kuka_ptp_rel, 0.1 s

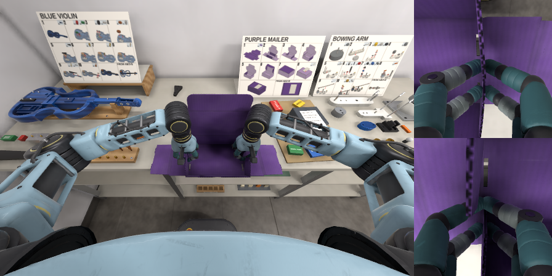R joints 60 47 -75 116 68 -92 -25, 403 -150 22, 1 0 -100, -2 100 0, 0, tips 19 -4 129, 19 6 130, -19 8 130, -19 -6 130. L joints 61 34 -74 116 68 -99 -14, 385 79 45, 0 0 -100, 1 100 0, 0, tips 19 7 128, 19 -6 128, -19 -6 128, -19 7 128. Torso joints 702. Base. Head 0 55. Camera 125 0 541, 57 0 -82, 0 -100 0

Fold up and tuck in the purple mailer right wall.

R: PTP_REL {A1 -0.01, A2 0.03, A3 0.01, A4 0.09, A5 -0.02, A6 -0.02, A7 0.05}
R: GRIP(27.5)
R: SET_thumb({thumb_x 0.0, thumb_y -6.7, thumb_z 1.0})
R: SET_index({index_x 0.0, index_y 8.9, index_z 2.1})
R: SET_middle({middle_x 0.0, middle_y 9.7, middle_z 1.8})
R: SET_ring({ring_x 0.0, ring_y -10.5, ring_z 1.8})
L: PTP_REL {A1 -0.01, A2 0.03, A3 0.00, A4 0.09, A5 -0.01, A6 -0.01, A7 0.05}
